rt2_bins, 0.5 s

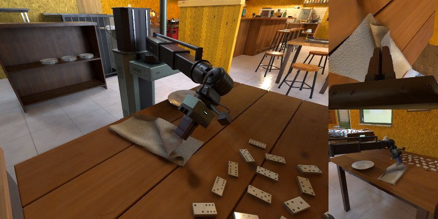R 678 -451 63, -12 -68 -72, -21 -69 69, 2. Camera 906 -750 359, -62 61 -50, 70 71 1

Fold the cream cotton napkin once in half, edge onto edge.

0 134 158 112 166 70 131 243
